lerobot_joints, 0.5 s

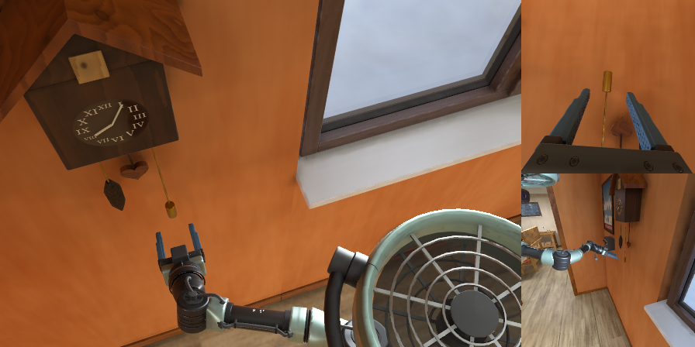R joints 68 70 -91 86 11 -67 80, 628 -339 1347, 59 -63 -50, 73 68 0, 60. Torso joints 979. Camera 262 14 2452, 21 -45 -87, -90 -44 1
{"j1.pos": 68.5, "j2.pos": 69.6, "j3.pos": -91.4, "j4.pos": 85.7, "j5.pos": 11.2, "j6.pos": -67.0, "j7.pos": 79.5, "grip.pos": 75, "t1.pos": 979.2}

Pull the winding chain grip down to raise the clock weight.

{"done": true}
